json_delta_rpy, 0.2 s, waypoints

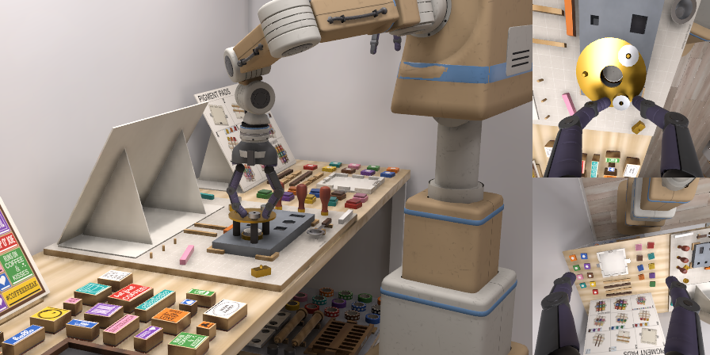R 287 -194 401, 0 0 -100, 0 100 0, 126, tips 0 -74 146, 0 74 147. L 265 447 105, 0 0 -100, -93 -37 0, 30, tips 0 24 146, 0 -23 147. Base. Camera -598 1701 540, 54 -81 -23, -83 -56 1

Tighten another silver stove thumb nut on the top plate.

{"right": {"position": {"x": 0.2, "y": 0.1, "z": 0.0}}, "left": {"position": {"x": 0.2, "y": 0.4, "z": -0.7}, "rotation": {"roll": 0.0, "pitch": 0.1, "yaw": 19.0}, "thumb": {"thumb_x": 0.0, "thumb_y": -0.7, "thumb_z": 0.0}, "index": {"index_x": 0.0, "index_y": -0.1, "index_z": -0.1}}, "base": {"forward": 0.0, "left": -0.2, "turn_left": 0.0}}
